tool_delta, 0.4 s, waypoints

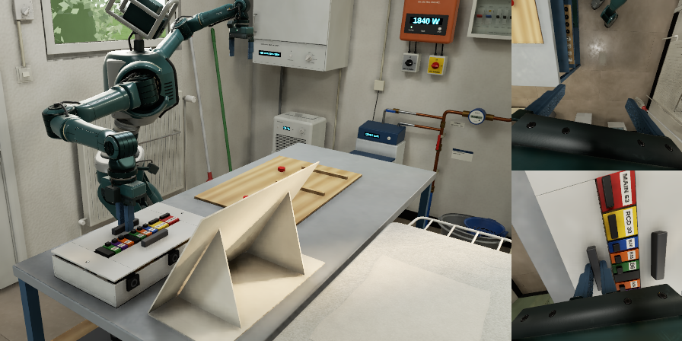R -308 543 1076, 0 100 0, 84 0 -54, 14. L -59 232 2166, 0 100 0, -70 0 72, 110. Base. Camera 624, 1 34 94, 100 -4 0

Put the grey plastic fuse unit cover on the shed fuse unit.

R500500502500500501487 L500500500500500501500 B500500500
